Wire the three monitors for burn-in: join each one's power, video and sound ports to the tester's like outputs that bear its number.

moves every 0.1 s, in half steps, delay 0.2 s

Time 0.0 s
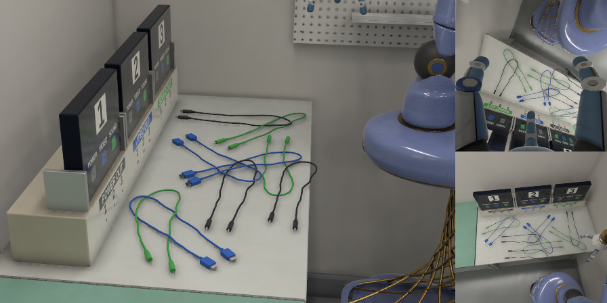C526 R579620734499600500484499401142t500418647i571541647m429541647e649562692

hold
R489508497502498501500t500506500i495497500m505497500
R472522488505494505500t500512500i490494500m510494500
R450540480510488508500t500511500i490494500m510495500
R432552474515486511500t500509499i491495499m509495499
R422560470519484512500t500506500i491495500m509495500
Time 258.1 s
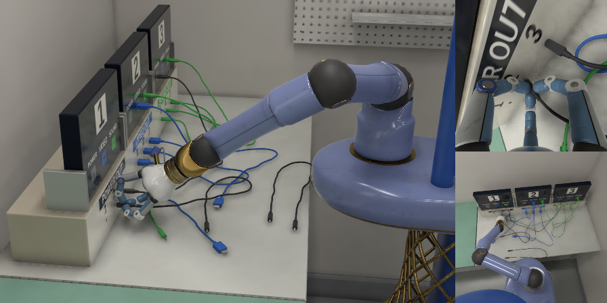C526 R442707605421561510560579493008t500489630i511506631m489505631e554623573

R484498502500500510500e509550487
R488498501e503526495
Ri478494482e501512498
hold
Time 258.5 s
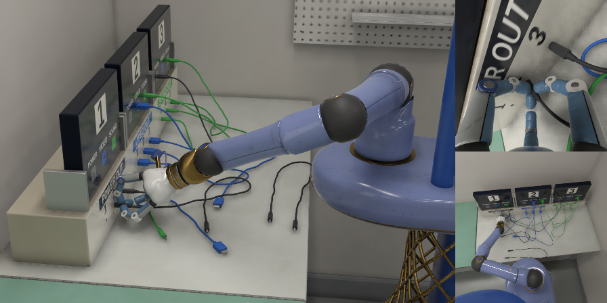C526 R441707606416553510552585494008t500490630i511507631m489507631e559636567

hold
R498498500
R504498501500500502500
R504498501
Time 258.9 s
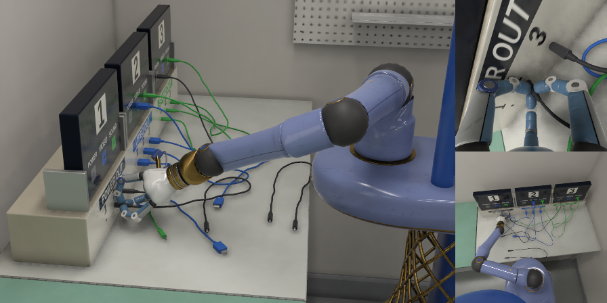C526 R441707605415552511552585494008t500491630i511507631m489507631e559638567

R504498501t500501500
hold
hold
R500498500
hold
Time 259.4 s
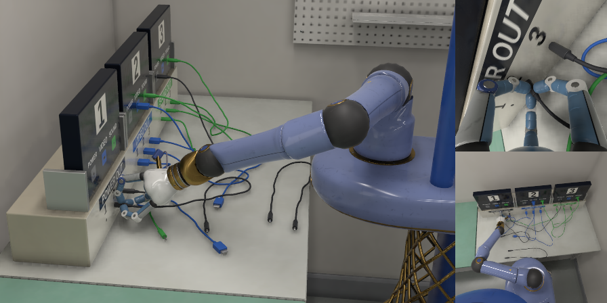C526 R441707606415552511551586494008t500490631i511507631m489506631e560638566

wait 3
Rm523494481
hold
hold
R500500500i483495488m516494487
Rt500501500i495499497m506499497
Rt500499500i501500500m500501500
Rt500498500i501501500m499501500
Rt500497500i501502500m498502500
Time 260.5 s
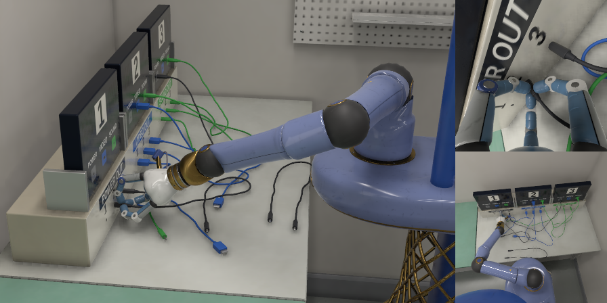C526 R441707605415552511551586494008t500490631i511507631m488506631e560639566

Rt500497500i501502500m498502500
Rt500492500i505504500m494504500
Rt500491501i508505501m493505501
Rt500491502m495503501
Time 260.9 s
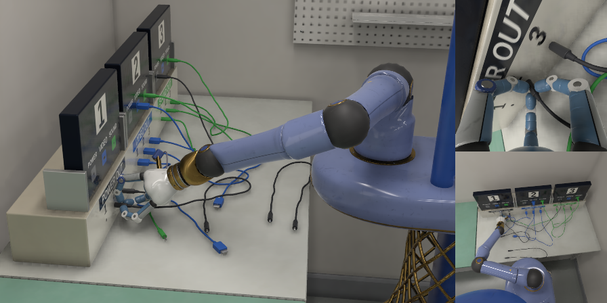C526 R441707605415552511551586494013t500487631i513508631m486508631e560639566

Rt500492503i503501501
Rt500492503
Rt500492503
Rt500492503
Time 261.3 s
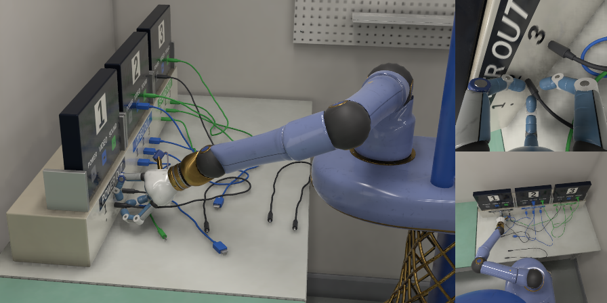C526 R441707605415551511551586494028t500481631i520512632m481511632e560639566

Rt500492503
hold
Rt500492503
hold
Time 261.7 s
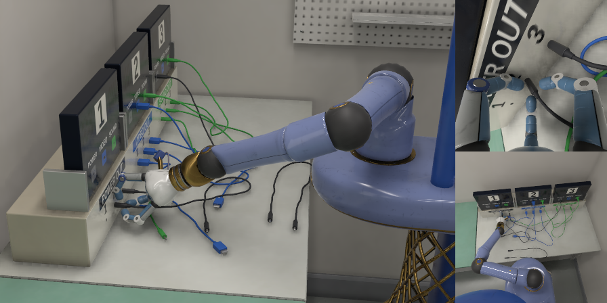C526 R442707605415551511551586494029t500478631i520511632m480511632e561640566

R497494503t500499502i497499500m502499500
R506484500t500502501i497498499m503498499e506484499
R518474498t500507498i491495495m509495495e514472497
R530466495502496493500t500513493i486492490m514491490e520452497
R536466497507490488500t500512494i486492491m513492491e516436504
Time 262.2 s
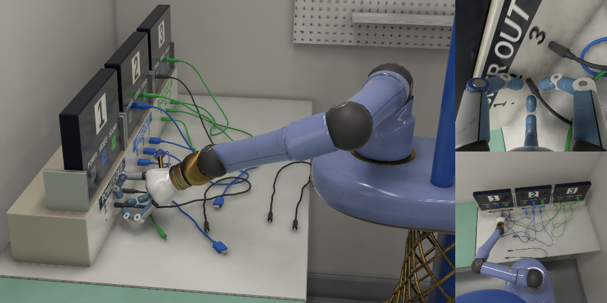C526 R443705605415551511551586494025t500479632i518510632m483510632e563637565

R533472500512482483500t500495503i506503505m494503505
R529478499515476478500t500491506
R527482500515474476500
R529484501515472478500
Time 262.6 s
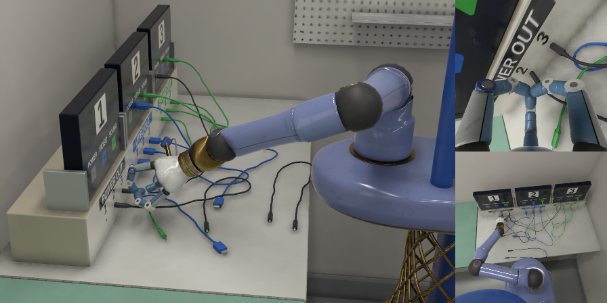C526 R449699604418557507557582502003t500488628i508504626m492504626e565627566

R530488503513472478500
R530490503513470478500
R530494505511470479500e490456527
R530496505510470481500
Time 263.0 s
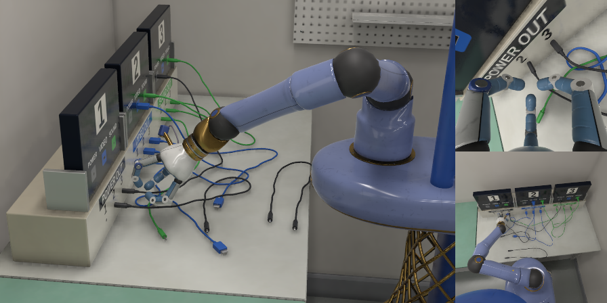C526 R456696604429570497567569526023t500480633i517509633m483509632e563609574

R530498505510468481500
R531500507508466482500
R531502509506466482500
R532504511504466484500
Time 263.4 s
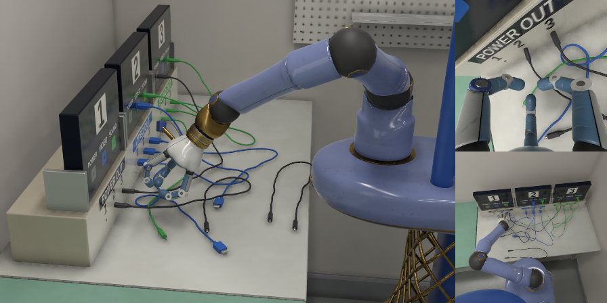C526 R462696604439579489568559544023t500480633i517510633m483509632e562604577

R531506509504466484500e482494517
R531504507503464487500e482496517
R531504507501464487500e478494520
R531504509501464487500
